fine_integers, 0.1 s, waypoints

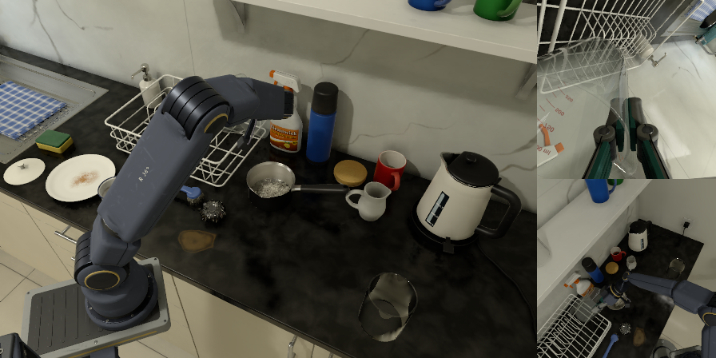R 436 371 1122, -26 82 -51, -86 5 51, 3. Camera 257 -434 1700, 23 66 -72, 95 -32 1
43626,37087,112154,-14435,20398,13462,316

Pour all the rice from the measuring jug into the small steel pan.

42323,36976,113158,-16809,20978,11218,43
